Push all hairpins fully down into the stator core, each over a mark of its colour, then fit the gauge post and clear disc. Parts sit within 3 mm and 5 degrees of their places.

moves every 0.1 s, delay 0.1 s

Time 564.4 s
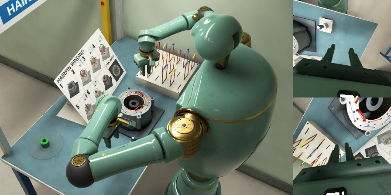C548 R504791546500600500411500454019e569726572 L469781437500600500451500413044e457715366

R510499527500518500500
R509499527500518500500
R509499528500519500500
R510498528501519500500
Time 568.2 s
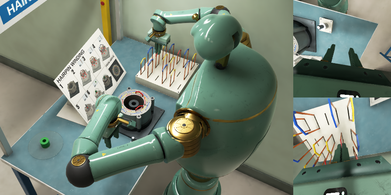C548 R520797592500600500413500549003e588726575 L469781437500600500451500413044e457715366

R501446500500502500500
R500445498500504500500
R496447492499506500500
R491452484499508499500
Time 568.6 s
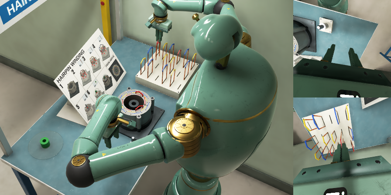C548 R520774592499600501414499551003e590717576 L469781437500600500451500413044e457715366

R483470469500509499500
R477488456500510500500
R474497451500510500500
R474500451500509500500
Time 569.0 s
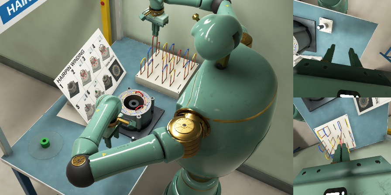C548 R513760579500600501422500562003e585713576 L469781437500600500451500413044e457715366

R474501450500509500500e469509495
R474501450499509500500e465512492
R474501450499509500500
R474501451500509501500
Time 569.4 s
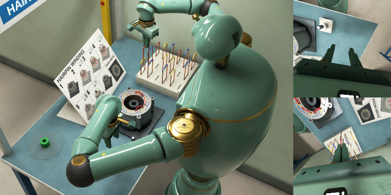C548 R502761558500600500431500573003e571716574 L469781437500600500451500413044e457715366

R474501450500509501500
R474501451500509500500
R474501452500508500500
R476501454500507501500
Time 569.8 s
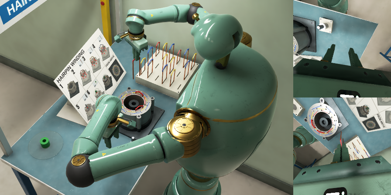C548 R490762536501600500442500582003e553719567 L469781437500600500451500413044e457715366

R482507463500505501500e474503482
R488513475
R493518488
R498520497
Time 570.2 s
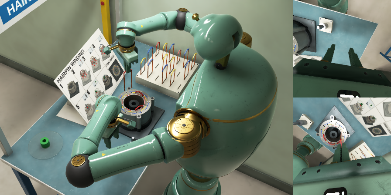C548 R482765519500600501448500586003e541721558 L469781437500600500451500413044e457715366

R501513500
R501504500
hold
hold
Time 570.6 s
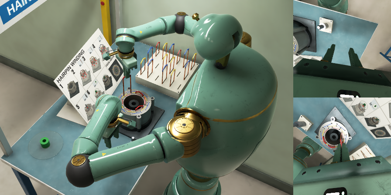C548 R481770519500600500448500586003e541724557 L469781437500600500451500413044e457715366

R503501502500501500500
R505502504
R504502503
R502502501
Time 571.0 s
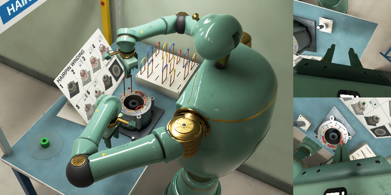C548 R482771520500600500449500586003e542725558 L469781437500600500451500413044e457715366

R501504500
R500505500
R500508500
R500512500
